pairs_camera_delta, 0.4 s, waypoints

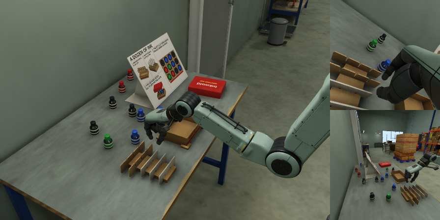R -41 114 1153, -6 79 62, -75 -45 49, 10, tips 19 35 149, 21 76 150, 8 52 90, -14 48 80. Base. Camera 842, -1 -83 -56

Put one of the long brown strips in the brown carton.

position x=-81 y=+38 z=-3 rotation rx=+0.0 ry=-1.6 rz=-0.3 grip=-1 index index_x=-1 index_y=+0 index_z=+0 middle middle_x=+0 middle_y=+1 middle_z=-1 ring ring_x=+0 ring_y=+0 ring_z=+0 | base forward=+0 left=+0 turn_left=+0.0
